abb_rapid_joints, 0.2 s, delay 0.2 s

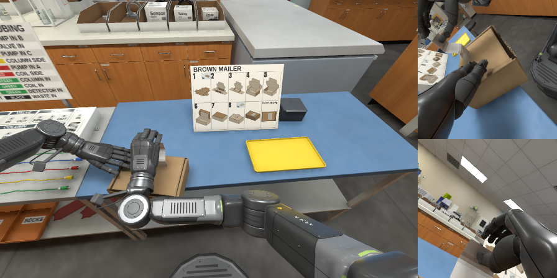R joints 44 -11 -85 87 123 91 -99, 459 176 985, 88 -1 -47, 47 0 88, 23, tips 15 27 124, 22 65 126, 4 65 125, -13 65 122, -27 67 109. L joints 74 60 -95 69 137 -72 -103, 446 339 844, -1 -15 -99, 9 98 -15, 30, tips 55 -104 75, 27 -143 96, 4 -155 99, -17 -146 97, -40 -123 85. Torso joints 308. Base. Head -3 46. Camera 86 0 1398, 67 -4 -74, -5 -100 0
T_ROB_R: MoveAbsJ [43.9,-10.9,-85.3,86.8,122.5,90.6,-99.1], vmax, fine, tool0;
T_ROB_R: g_MoveTo 23.1;
T_ROB_R: Set_thumb [15.2,26.9,124.1];
T_ROB_R: Set_index [21.6,65.2,125.7];
T_ROB_R: Set_middle [3.8,64.8,125.5];
T_ROB_R: Set_ring [-12.5,65.1,121.6];
T_ROB_R: Set_little [-27.5,67.2,109.2];
T_ROB_L: MoveAbsJ [74.3,60.0,-94.5,69.3,137.3,-71.7,-102.7], vmax, fine, tool0;
T_ROB_L: g_MoveTo 30.4;
T_ROB_L: Set_thumb [55.2,-103.7,74.5];
T_ROB_L: Set_index [26.6,-143.3,96.4];
T_ROB_L: Set_middle [4.4,-155.1,99.4];
T_ROB_L: Set_ring [-17.5,-145.7,96.7];
T_ROB_L: Set_little [-39.9,-123.1,84.9];
Set_torso [308.3];
Set_base [0.0,0.0,0.0];
Set_head [-2.8,45.9];

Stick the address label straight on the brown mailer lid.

T_ROB_R: MoveAbsJ [44.0,-11.3,-85.1,86.4,122.6,90.5,-99.1], vmax, fine, tool0;
T_ROB_R: Set_thumb [15.4,26.3,123.9];
T_ROB_R: Set_index [21.6,65.9,126.3];
T_ROB_R: Set_middle [3.9,64.3,125.6];
T_ROB_R: Set_ring [-12.8,65.0,121.6];
T_ROB_R: Set_little [-27.5,67.3,109.2];
T_ROB_L: MoveAbsJ [74.0,59.4,-94.7,68.5,136.9,-71.5,-102.3], vmax, fine, tool0;
T_ROB_L: g_MoveTo 28.6;
T_ROB_L: Set_thumb [55.4,-103.4,74.8];
T_ROB_L: Set_index [26.7,-143.3,96.4];
T_ROB_L: Set_middle [4.4,-150.4,105.4];
T_ROB_L: Set_ring [-17.5,-144.7,97.5];
T_ROB_L: Set_little [-40.0,-123.4,84.6];
Set_base [0.0,-0.1,0.0];
Set_head [-3.0,45.8];
